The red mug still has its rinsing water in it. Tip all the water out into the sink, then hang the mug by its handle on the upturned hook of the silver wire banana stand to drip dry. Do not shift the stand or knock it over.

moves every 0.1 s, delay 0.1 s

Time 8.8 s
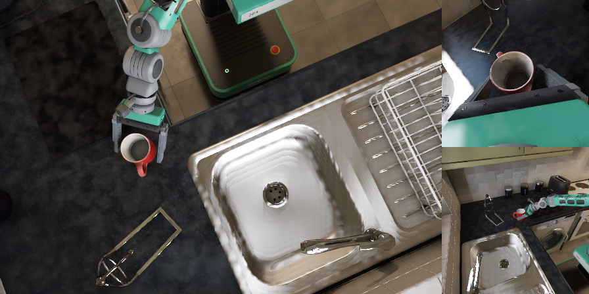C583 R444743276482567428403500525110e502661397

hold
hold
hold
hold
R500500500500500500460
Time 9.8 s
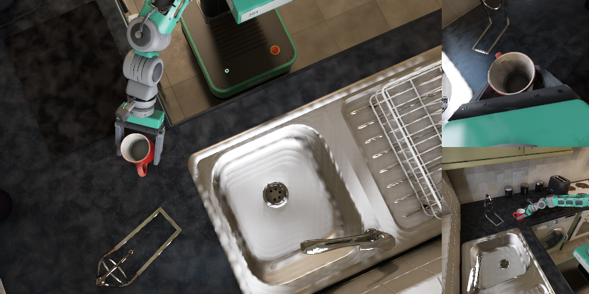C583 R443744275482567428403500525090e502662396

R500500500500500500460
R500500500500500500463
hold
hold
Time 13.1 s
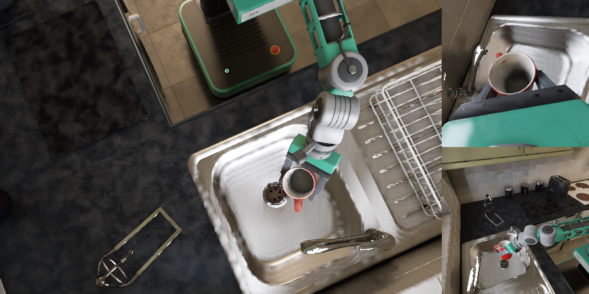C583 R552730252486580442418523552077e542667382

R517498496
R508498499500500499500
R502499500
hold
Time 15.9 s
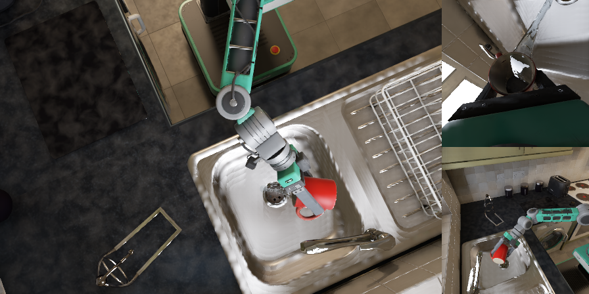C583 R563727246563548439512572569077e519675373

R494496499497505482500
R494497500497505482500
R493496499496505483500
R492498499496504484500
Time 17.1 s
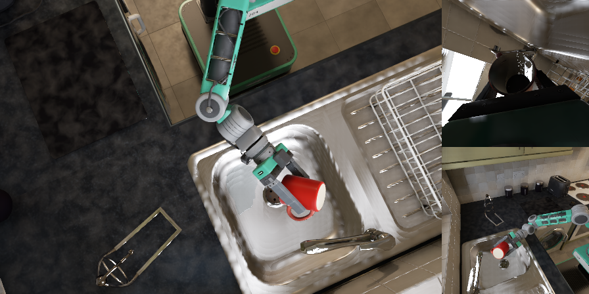C583 R557725245568509428553562558077e512681371

hold
hold
hold
R499497500499501502500
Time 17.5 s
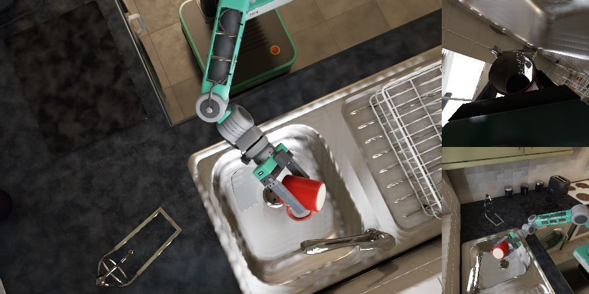C583 R557725245568509428553562558077e512681371

R497495500498502504500
R494492499496502507500
R491490498495503510500
R487485497494505514500
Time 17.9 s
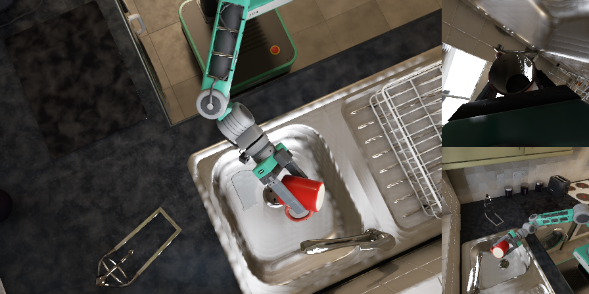C583 R555723245566511426549568554077e513679372

R486483498493506516500
R484484498492506517500
R480486496492506518500
R473487495491507519500
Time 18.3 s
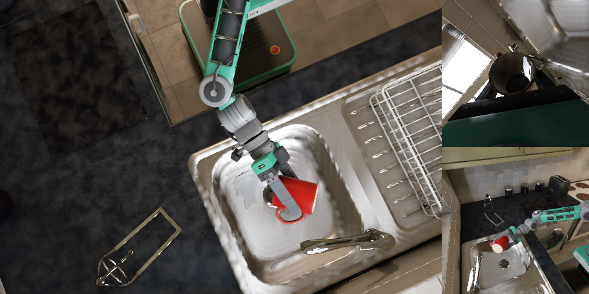C583 R549717243556517419535584542077e515671379

R467489494491508520500
R461491493490508522500
R458492493489508523500
R456492493489508523500
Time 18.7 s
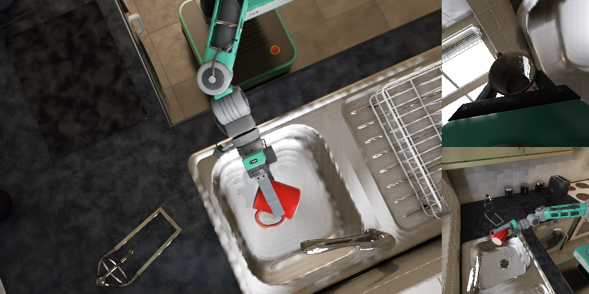C583 R534713241541520411511596527077e515667384

R456492493489509523500
R456492493489509524500
R456493493489509524500
R456491493489509524500
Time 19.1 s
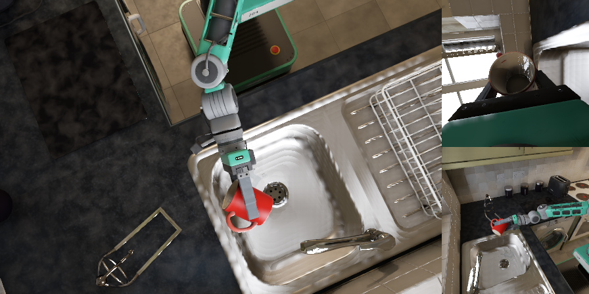C583 R515710238523517404479597512077e515665387

R456490493489509523500
R456490493489509523500
R456491493489508523500
R456491494489508524500
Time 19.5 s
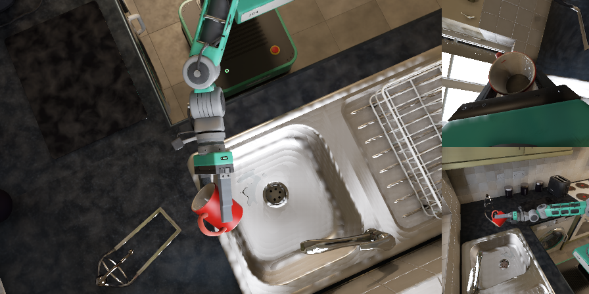C583 R497706235506506400447585502077e512666386

R457490494489509523500
R458489494489509522500
R458490493489508521500
R461492491491506518500
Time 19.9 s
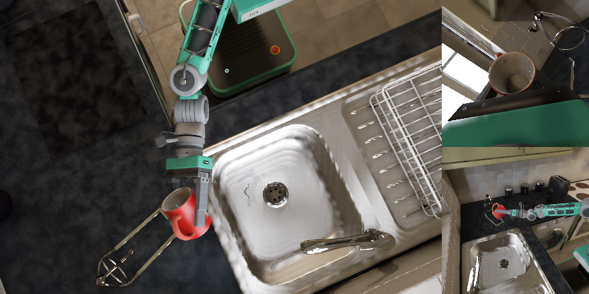C583 R478702232495491401422562499077e508671382

R464494488494504513500
R470495486496503507500
R476497486498502503500
R484498489
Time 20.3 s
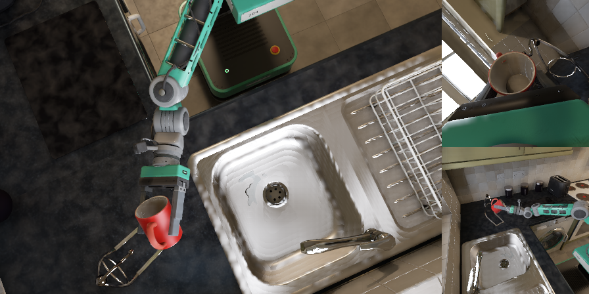C583 R464700227491482402412548499077e501681376

R491498494
R496498498
Re497497497
hold
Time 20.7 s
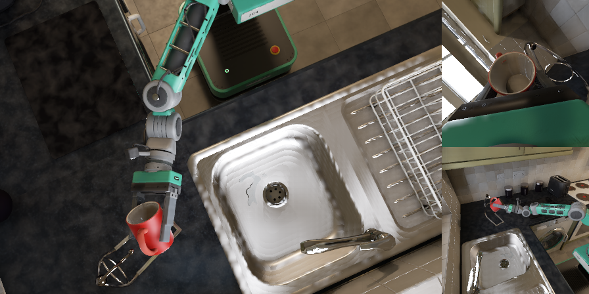C583 R460700224491482402412548499077e498685373

hold
R497501497499500500500
R493503495498500500500
R490506493
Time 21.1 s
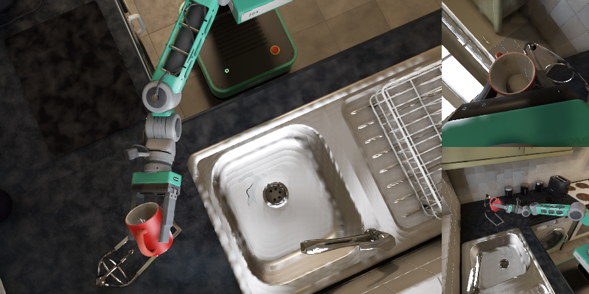C583 R459700224491482402412548499077e498686372

R489505492498501500500
R489505492
R489506492
R490504493
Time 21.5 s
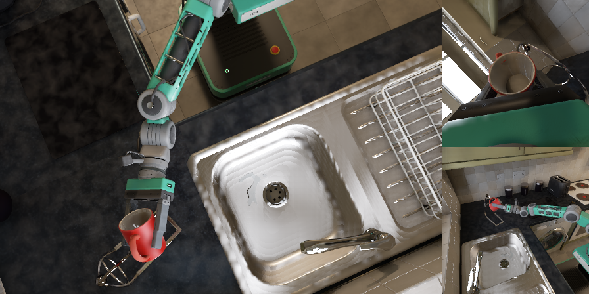C583 R455703220490480403412548499077e495693369

R490504493
R490505493
R490505494
R493506495
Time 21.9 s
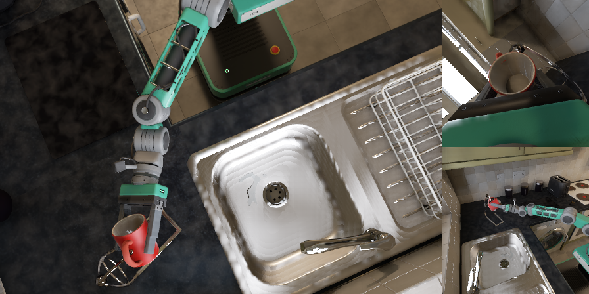C583 R450705217490480403412548499077e493700366

R497506496
R499508497
R501507498
R501506498
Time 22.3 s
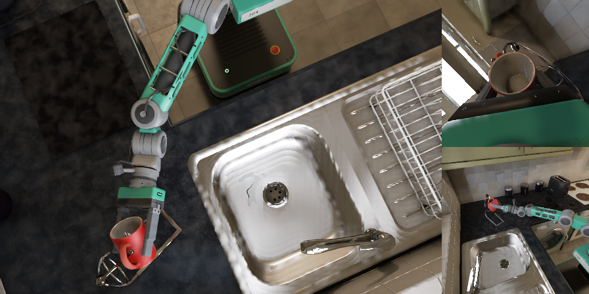C583 R449709215490480403412548499077e491706365

R501504499
hold
R500500500
R500499500
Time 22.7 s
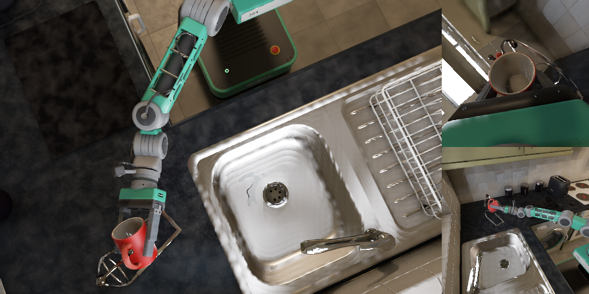C583 R449710215490480403412548499077e491708364

hold
R500500501500500500529
hold
R500499500
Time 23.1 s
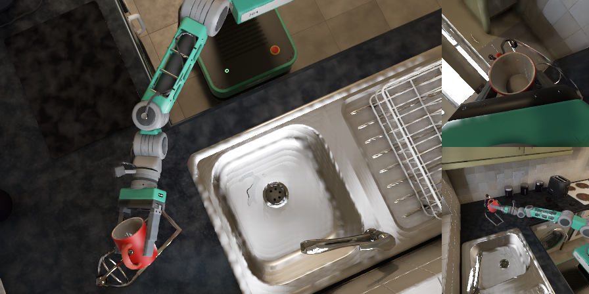C583 R449710215490480403412548499077e491708364

hold
hold
hold
hold
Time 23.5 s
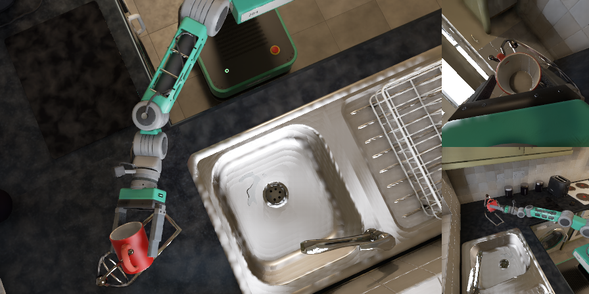C583 R449710215490480403412548499106e491708364

hold
hold
R500500503
R500500507
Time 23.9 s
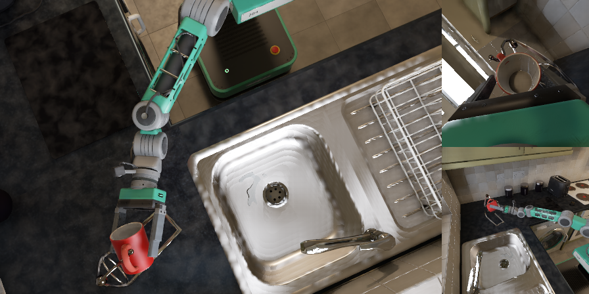C583 R449710215490480403412548499106e491708364

R499499514
R499500519
R500499526
R499499531
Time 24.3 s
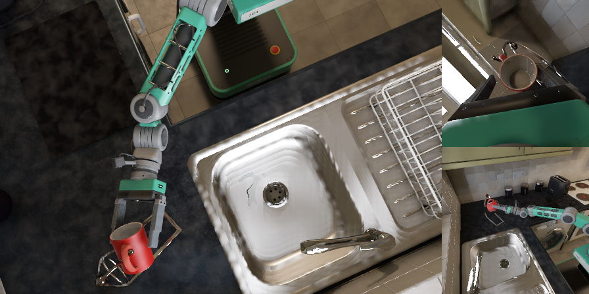C583 R449710221490480403412548499106e491701367

R498497536
R499495538
R499491539
R499488536
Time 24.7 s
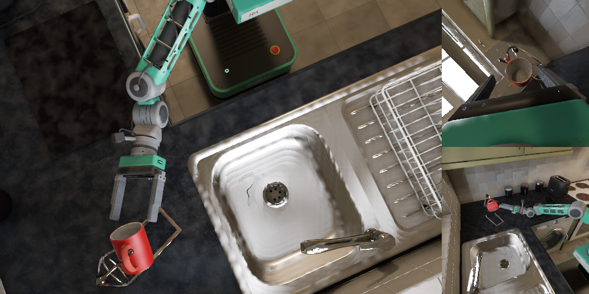C583 R449709237490480403412548499106e492687376

R498489527
R499492518
R500496509
Re497495499
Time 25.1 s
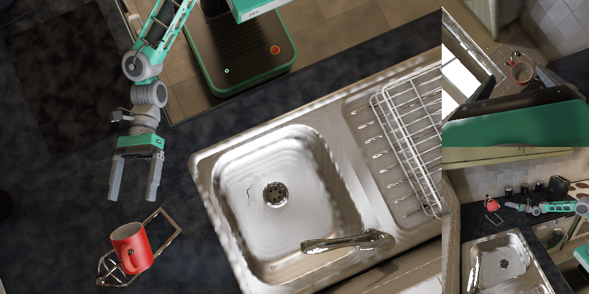C583 R448705247490480403412548499106e492679384

hold
hold
hold
hold
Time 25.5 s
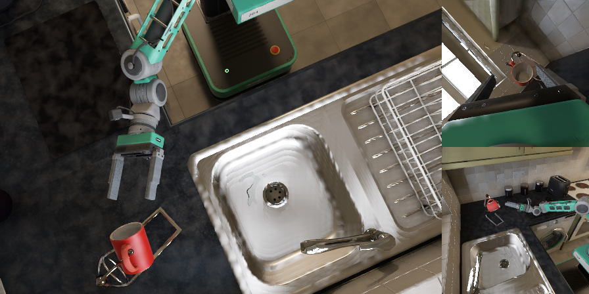C583 R448705248490480403412548499106e492678384

hold
hold
hold
hold
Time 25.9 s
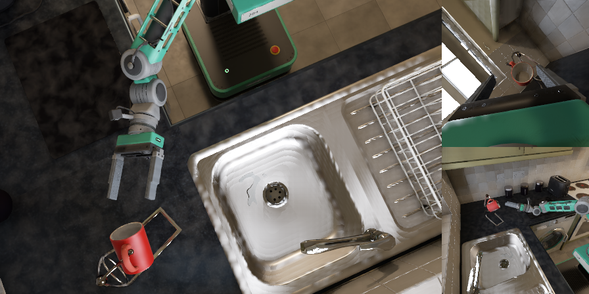C583 R448705247490480403412548499106e492678384

hold
hold
hold
hold
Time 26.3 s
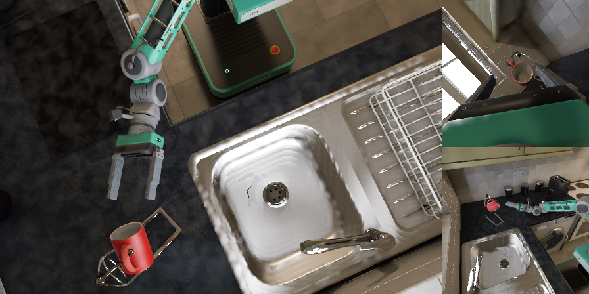C583 R448705247490480403412548499106e492678384

hold
hold
hold
